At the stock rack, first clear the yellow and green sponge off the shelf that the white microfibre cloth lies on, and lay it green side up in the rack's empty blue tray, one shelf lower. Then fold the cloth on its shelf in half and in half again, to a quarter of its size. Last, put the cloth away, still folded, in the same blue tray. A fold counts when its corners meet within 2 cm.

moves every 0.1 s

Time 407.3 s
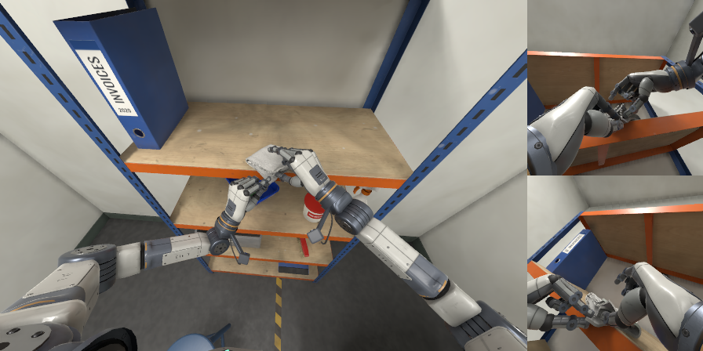C548 R508584336437539567473408528041t515509624i515585626m506544575r490540566l478539559e589598249 L500599333574495567508600499000t515461626i516447626m506455563r490457556l478458551e415595276

R498495504497500497500
R498496504493500494500
R497496504490500491500
R495496505488500489500
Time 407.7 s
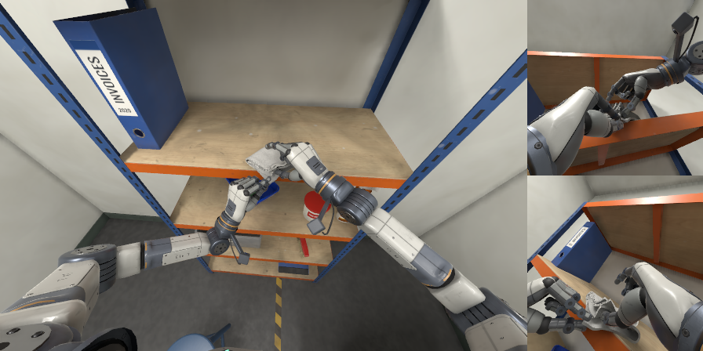C548 R507583338442552562464415538041t515509624i515585626m506544575r490540566l478539559e590595254 L500599333574495567508600499000t515461626i516447626m506455563r490457556l478458551e415595276

R495496506487500489500
R495497505486500489500
R496497504488500490500
R497497503491500491500
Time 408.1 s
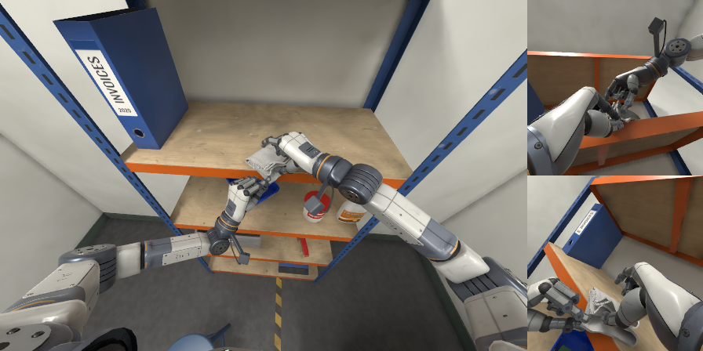C548 R505582340450570551453428552041t515509624i515585626m506544575r490540566l478539559e591587264 L500599333574495567508600499000t515461626i516447626m506455563r490457556l478458551e415595276

R499499502495500495500
hold
R500500500
R500499500500500500500
hold
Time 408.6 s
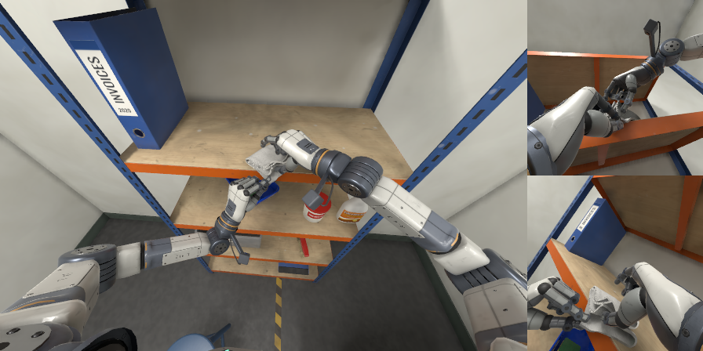C548 R505582340453574548450433555041t515509624i515585626m506544575r490540566l478539559e591585267 L500599333574495567508600499000t515461626i516447626m506455563r490457556l478458551e415595276

Rt500507500i500495500
R500501500
R501502499
R502502499t500504500i500495500
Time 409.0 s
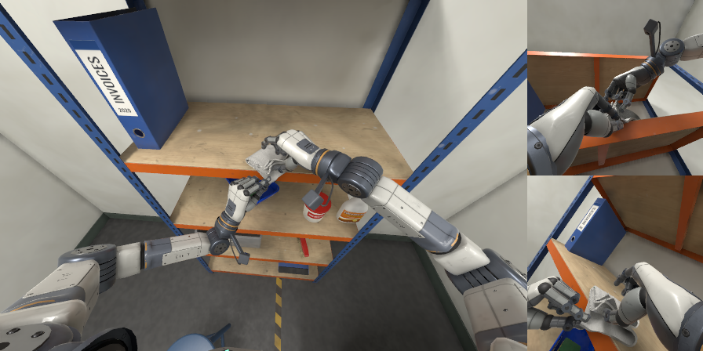C548 R505583340453574548450433555032t515515624i515580626m506544575r490540566l478539559e591585266 L500599333574495567508600499000t515461626i516447626m506455563r490457556l478458551e415595276

R502502499i500495500
R502502499t500503500i500495500
R502503499t500503500i500495500
R502502499t500503500i500495500
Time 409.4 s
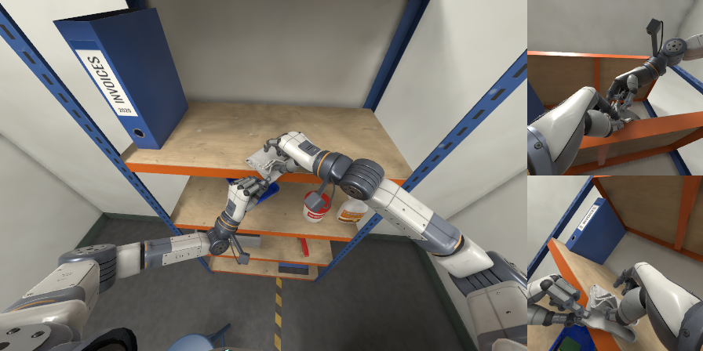C548 R506583339453574548450433555026t515518624i515574626m507544575r490540566l478539559e592585265 L500599333574495567508600499000t515461626i516447626m506455563r490457556l478458551e415595276

R502502499t500504500i500494500
R502502499i500494500
R502502499t500504500i500494500
R502502499t500504500i500494500
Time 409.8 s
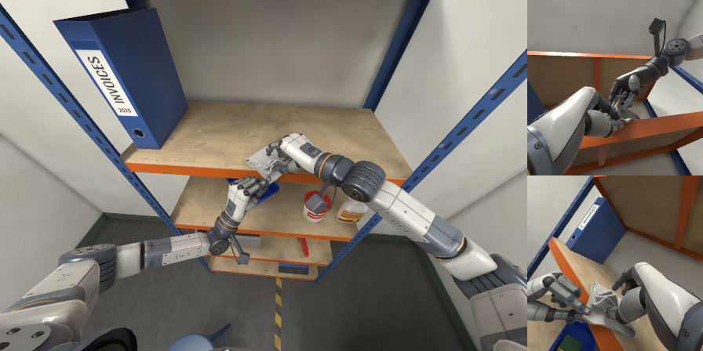C548 R507584339453574548450433555019t515521624i515568626m507544575r490540566l478539559e593585264 L500599333574495567508600499000t515461626i516447626m506455563r490457556l478458551e415595276

R502502498t500504500i500494500
R502502498t499504500i500494500
R502502499t500504500i501494500
R501503499t500504500i501494500
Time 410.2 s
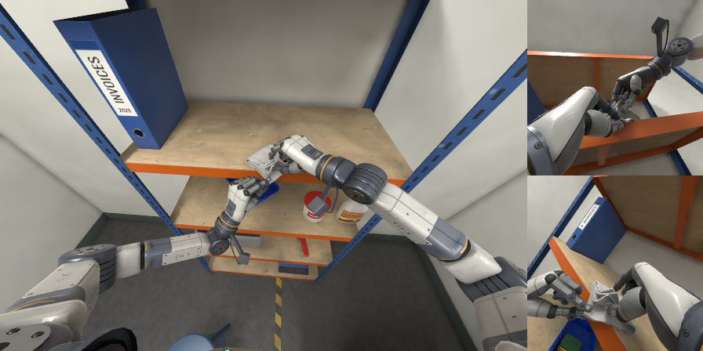C548 R508585338453574548450433555010t515527624i516560626m507544575r490540566l478539559e594585263 L500599333574495567508600499000t515461626i516447626m506455563r490457556l478458551e415595276

R501503499t500504500i501494500
R502502499t500504500i501494500
R502502499t500505500i501494499
Rt500505500i501493498
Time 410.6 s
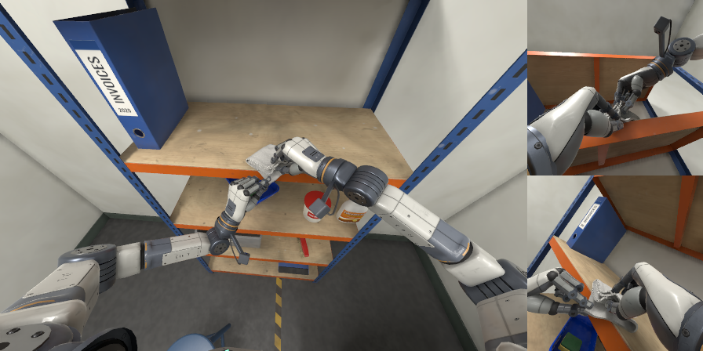C548 R508586338453574548450433555004t515530624i517554626m507544575r490540566l478539559e594585262 L500599333574495567508600499000t515461626i516447626m506455563r490457556l478458551e415595276

Rt500506500i501494498
Rt500507500
Rt500503499i500498499
Rt501509497i501492497m500500499r500500499l501500499
Rt501515495i502485495m500500497r500500497l501500497
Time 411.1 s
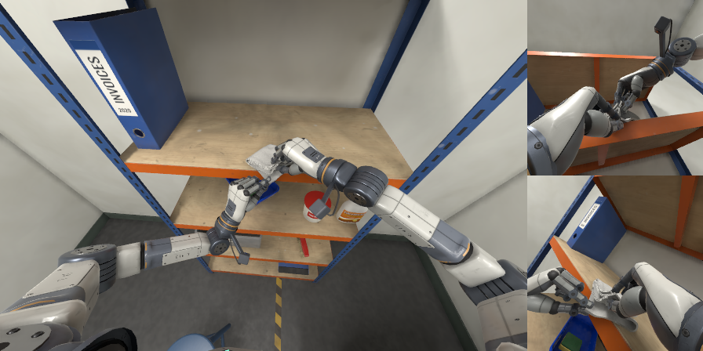C548 R508586338453574548450433555000t515533625i517553626m507544574r490540566l479539559e594585262 L500599333574495567508600499000t515461626i516447626m506455563r490457556l478458551e415595276

Rt501518494i502482493
Rm500500497r500500497l501500497
Ri498484493m500500497r500500497l501501497
Ri492489495m500500497r500500497
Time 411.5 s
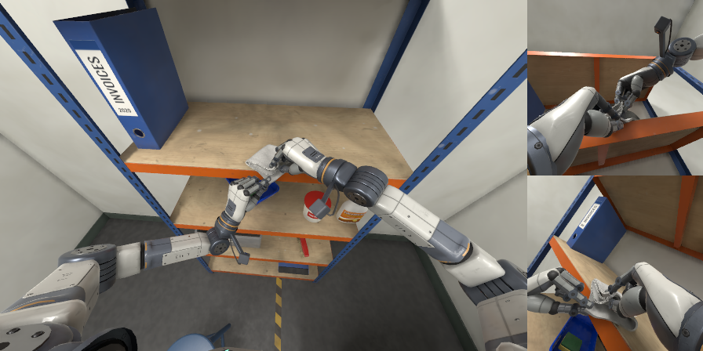C548 R508586338453574548450433555000t513535624i527548625m507544570r490540561l479540555e594585262 L500599333574495567508600499000t515461626i516447626m506455563r490457556l478458551e415595276

Rm500500497r500500497l500500498
Rm500500497r500500497l500500498
Ri499486494m500500497l500500498
Rm500500497r500501498l500501498
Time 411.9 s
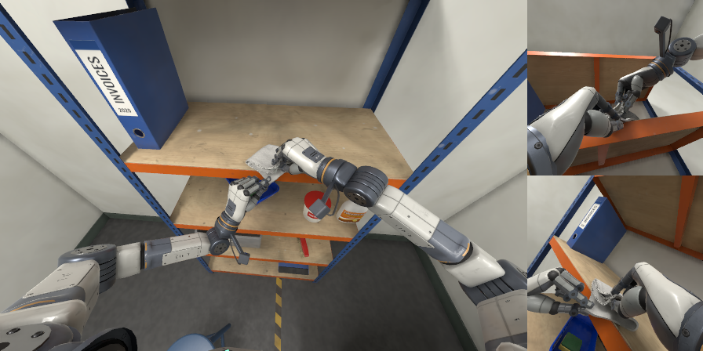C548 R508586338453574548450433555000t508535623i517550625m507544567r491540559l479540553e594585262 L500599333574495567508600499000t515461626i516447626m506455563r490457556l478458551e415595276

R500499499500503505500t508515496m500500497 L500498500498501501500
R500497498501506513500r499501498l500501499 L500494499495502502500
R499497496501508517500m500501498r499501499l500501499 L500491498492502503500e487488500
R499497496501508518500 L500491498491502504500
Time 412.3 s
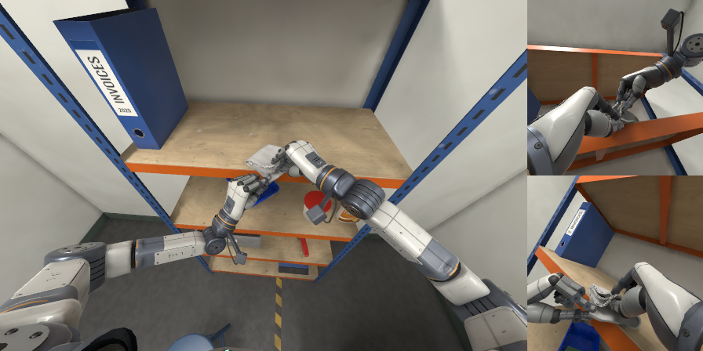C548 R508585337445564553469425558000t507536623i517551625m507544563r490541557l478541551e590593257 L501596332575503566505599490000t515462626i516447626m506455563r490457556l478458551e412592276

R499497496502508519500r500502499 L500491498492502504500
R499498497502508519500 L499491498492502503500i503517493
R499498497501508518500e460534471 L499491498492502503500
R499497497501508517500 L500491498492502503500
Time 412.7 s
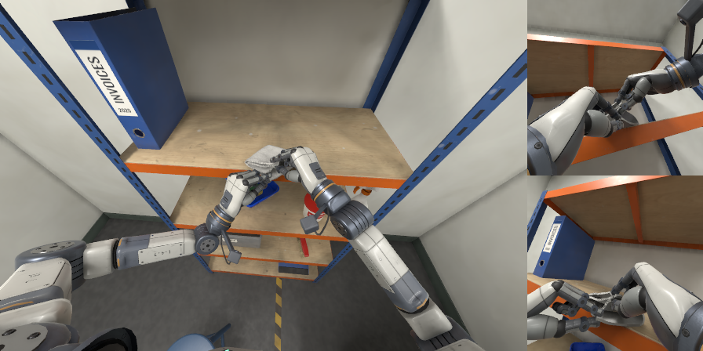C548 R507583336436546562497418558000t507537623i517551625m507545563r490543556l478541551e577608245 L500593332577515562499598478000t515461626i517447626m506455563r490457556l478458551e406587275

R499492501500506512500 L500487501491502502500
R499486508498503506500i502485494 L501482506489501502500
R500482513 L501478508488501501500
R500482513497500500500 L501477508489500501500
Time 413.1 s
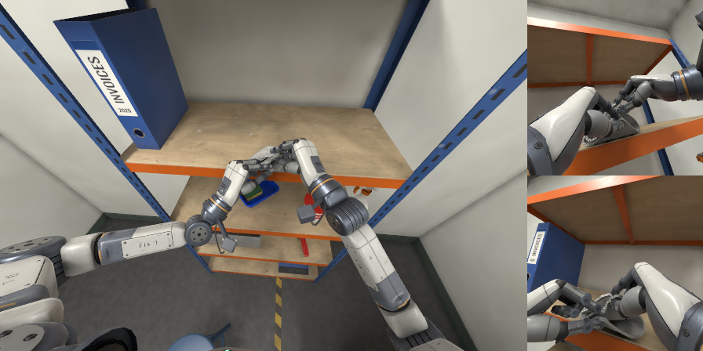C548 R507577339435542564506420559000t507536623i517550625m507545563r490543556l478541551e568612246 L501585334577526558497593462000t515461626i518447626m506455563r490457556l478458551e403582274

R499482512497500500500t509515496i503485494e494496523 L501478508489500502500
R499481512497500500500e493495524 L501478508489500501500
R499481513497500500500 L500478509488500501500
R500481513497500500500 L501478509488500501500
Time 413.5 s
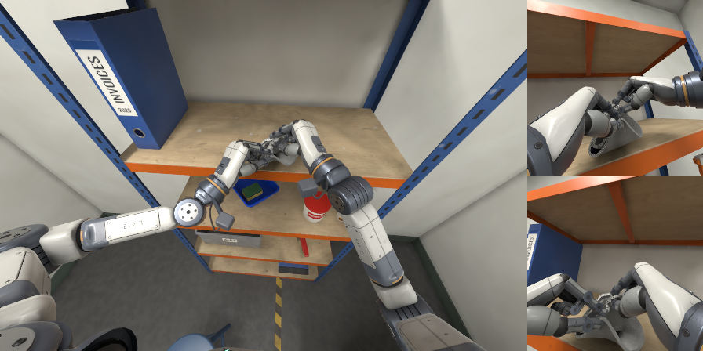C548 R506569345435545562506423563000t507537623i517550625m507545563r490543556l478541551e566609256 L501576338576537553495585447000t515461626i518447626m506455563r490457556l478458551e401576277

R501483515497500500500 L501479510489501502500
R501486517497500501500 L501482514491500501500
R500488519496500501500 L501484516492500501500
R500489520496500500500 L501484517492500501500
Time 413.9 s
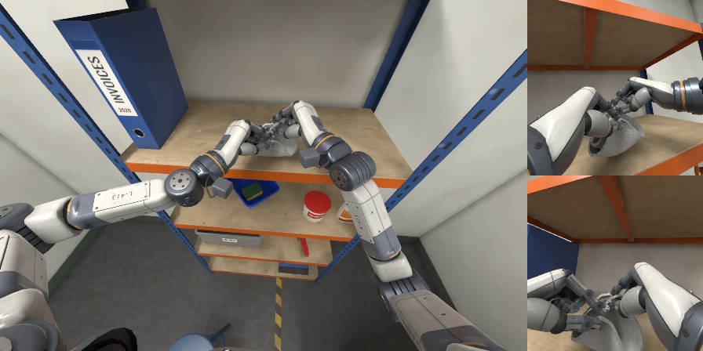C548 R507563352435548559507426567000t507536623i517550625m507545563r490543556l478541551e566604266 L502568344576545547494577437000t515461626i518447626m506455563r490457556l478458551e401568282

R501489520496500500500 L501483517492500501500
R501489519496500500500 L502483516492500501500
R501491518 L501486516495500501500
R501494516 L501490515
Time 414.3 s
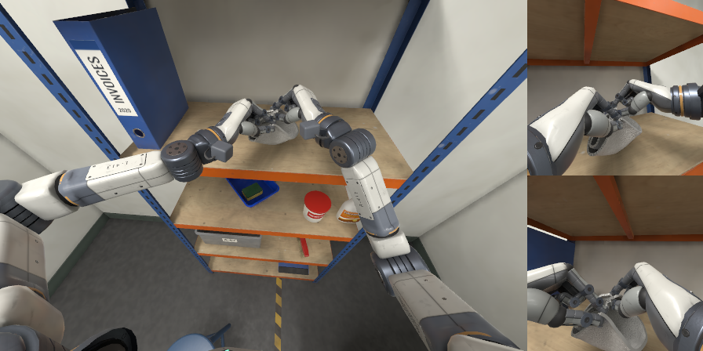C548 R507559361435550557507429570000t507536623i517550625m507545563r490543556l478541551e566598275 L502561350576550543493571430000t515461626i518448626m506455563r490457556l478458551e402560286

R501497515 L501493515
R501497515 L502493515
R502497515 L502493515e506490508
R502498515 L501493515e506492507
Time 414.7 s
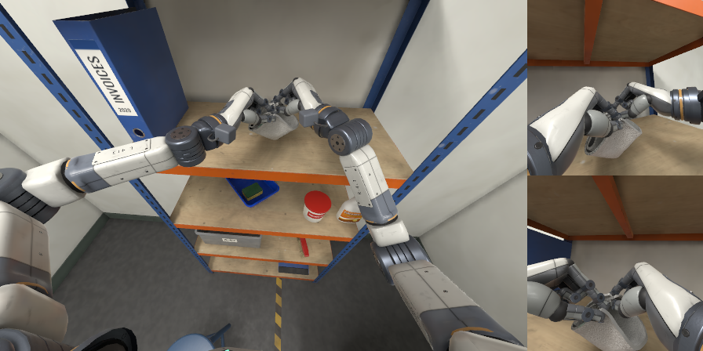C548 R508558367435550557507429570000t507536623i517550625m507545563r490543556l478541551e566594279 L503558357576550543493571430000t515461626i518448626m506455563r490457556l478458551e405557289

R501498510 L500495511e505496505
R500499504
hold
hold
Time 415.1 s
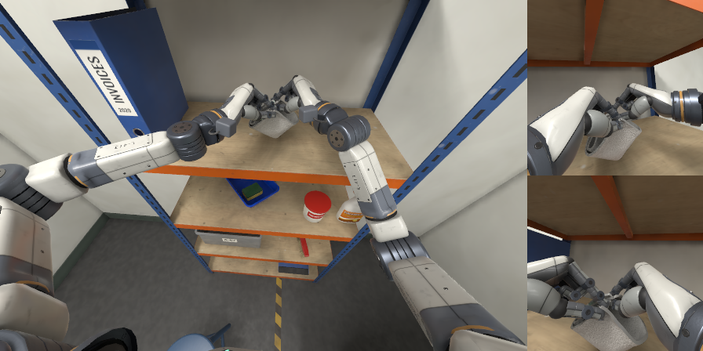C548 R508557369435550557507429570000t507536623i517550625m507545563r490543556l478541551e565593280 L503558359576550543493571430000t515461626i518448626m506455563r490457556l478458551e406556291

L500500500
hold
hold
hold
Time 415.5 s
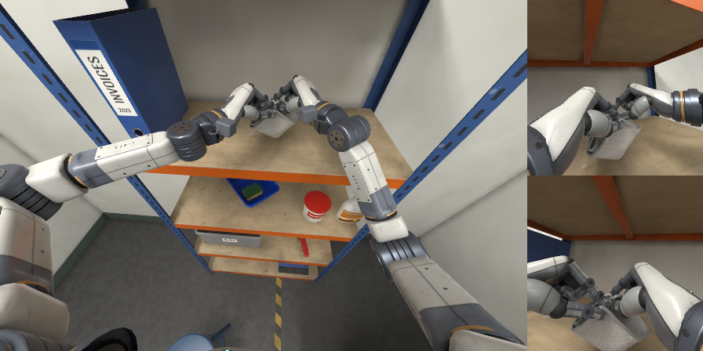C548 R508558369435550557507429570000t507536623i517550625m507545563r490543556l478541551e565593280 L503558359576550543493571430000t515461626i518448626m506455563r490457556l478458551e406556290

hold
R500497500 L500501500
R500495499
R500493499 L500502500
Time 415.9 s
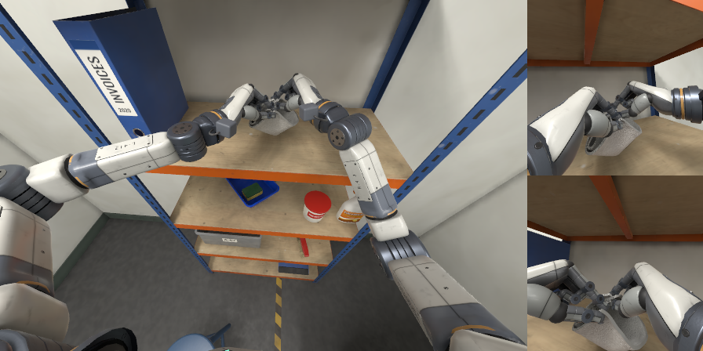C548 R508556369435550557507429570000t507536623i517550625m507545563r490543556l478541551e565593280 L503558359576550543493571430000t515461626i518448626m506455563r490457556l478458551e406556290

R500494498 L500502499
R499498495 L500505496
R499503491 L499508493
R500507490 L499510492
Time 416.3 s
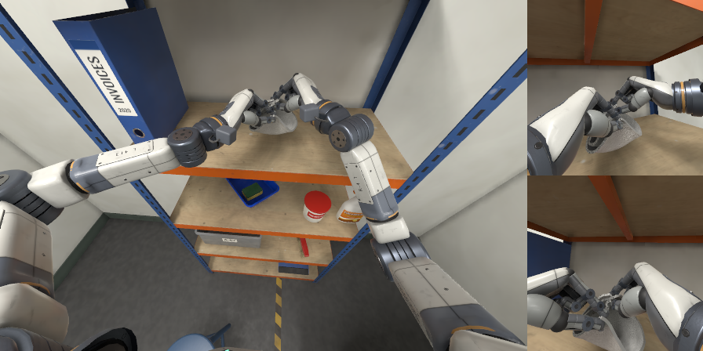C548 R508556366435550557507429570000t507536623i517550625m507545563r490543556l478541551e566593280 L503561357575550543493571430000t515461626i518448626m506455563r490457556l478458551e405558290

R500508489 L499509491
R499509487501500500500 L499511489502500499500
R498511484503500500500 L499513485504500499500
R499511483504500500500 L498514484505500499500
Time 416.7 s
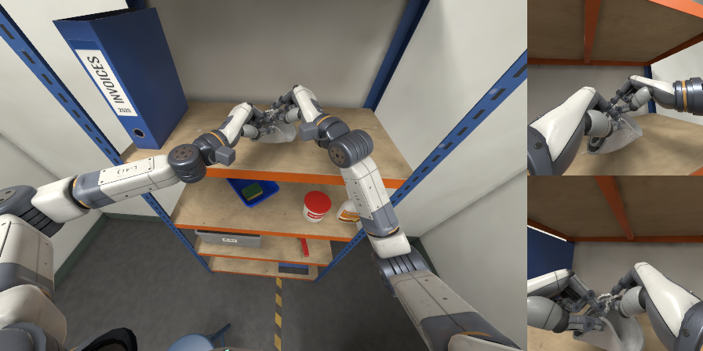C548 R507560360435548559507427568000t507536623i517550625m507545563r490543556l478541551e566598275 L502566351576547545494574433000t515461626i518448626m506455563r490457556l478458551e404564287

R499511483504500500500 L498512484506500499500
R499511483504500500500 L499513484506500499500
R498511483504500500500 L499513484506500499500
R498511482504500500500 L499513485506500499500e497513489
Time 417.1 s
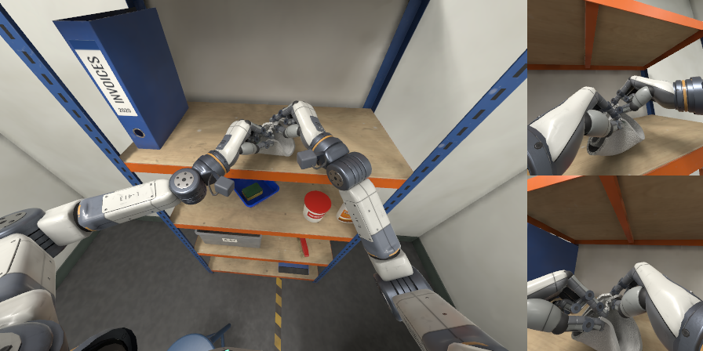C548 R507564354435545561507423564000t507536623i517550625m507545563r490543556l478541551e567604267 L502571345576543549494579439000t515461626i518447626m506455563r490457556l478458551e402572281

R499511483504500499500 L498513485506500499500
R499511484505500499500 L499514487506500500500
R499512485505500500500 L499514489507500500500
R499513486505500500500 L499514490508500499500
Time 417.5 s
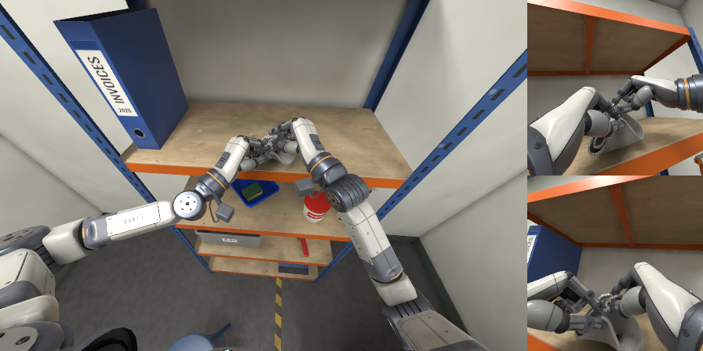C548 R506569346436541565507419558000t507537623i517550625m507545563r490543556l478541551e567609257 L501577339576537553495585448000t515461626i518447626m506455563r490457556l478458551e401578277

R499513487506500499500 L499515490507500499500
R498512486506499499500 L499514489507500499500
R498512485506499500500e498507478 L499514489508500499500
R498512485506500500500e495508477 L499515489508500499500
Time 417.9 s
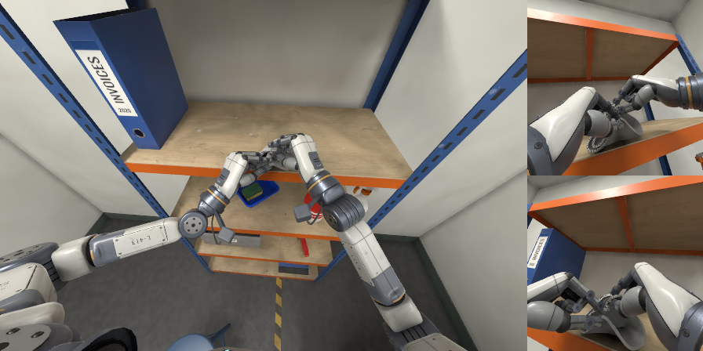C548 R505575339436535568505414550000t507537623i517550625m507545563r490543556l478541551e567612248 L500583335577530557496591458000t515461626i518447626m506455563r490457556l478458551e402583272

R499512487506500500500e498505479 L499514490507500499500
R499511489506500499500e502502483 L499513492507500499500
R500510491505500499500 L500511494508500499500
R499509492505500500500 L500510495508500499500
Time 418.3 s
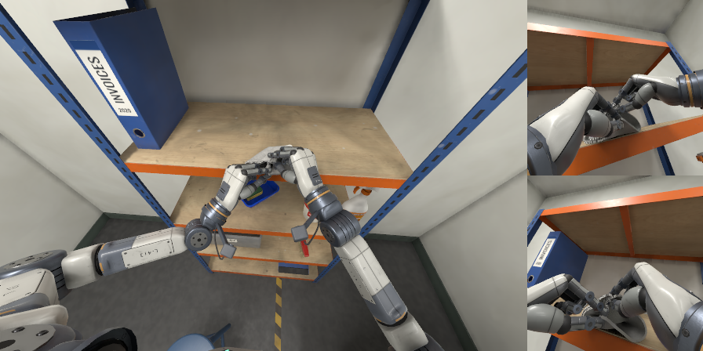C548 R505579335436530571505410543000t507536623i517550625m507545563r490543556l478541551e567613240 L500588331577522560497595469000t515461626i518447626m506455563r490457556l478458551e403587270

R499509493506500500500 L500509495508500499500
R499509492506500499500 L500510495508500500500
R499509492506499499500 L500510495508499500500
R499509492506499500500 L500510495508500499500
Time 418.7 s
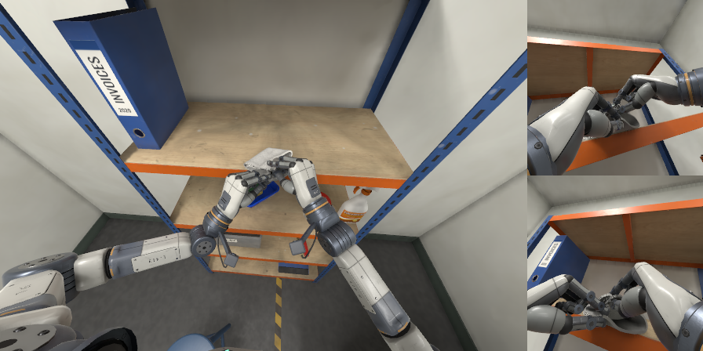C548 R504582331436524573504406534000t507536623i517550625m507545563r490543556l478541551e568613236 L500592329577514562498598480000t515461625i518447626m506455563r490457556l478458551e405589270

R500508493505500500500 L499509495508500499500
R500505496 L499506497
R499501498501500500500
hold
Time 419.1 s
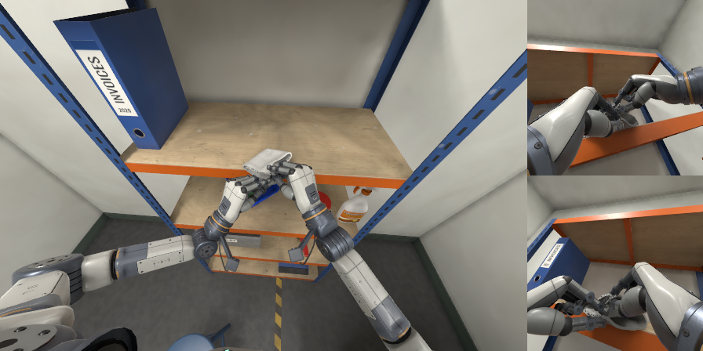C548 R504584330436522574504405531000t507536623i517550625m507545563r490543556l478541551e569613233 L500594328577510563499599486000t515461625i518447626m506455563r490457556l478458551e406591270

R500500500
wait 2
R500500502 L501500502
R501500504 L501501504
R501500505 L500501505
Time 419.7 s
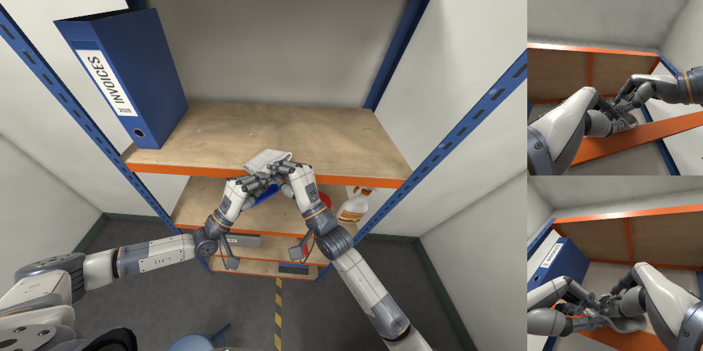C548 R505584331436522574504405531000t507536623i517550625m507545563r490543556l478541551e569613234 L500594329577510563499599486000t515461625i518447626m506455563r490457556l478458551e407591270

R500500505 L500501505
R500500505 L501501504
R500500504 L501502504
hold
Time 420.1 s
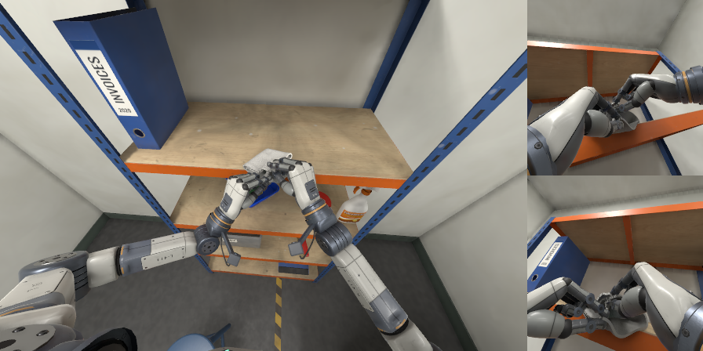C548 R505584333436522574504405531000t507536623i517550625m507545563r490543556l478541551e569613236 L500595331577510563499599486000t515461625i518447626m506455563r490457556l478458551e407591271

R500500501 L500500501
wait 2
L500501500
L500502500t501487495i501512495m500500502r500501502l501501501
L500503500t500498498i499500499m500501506r500501504l501503503
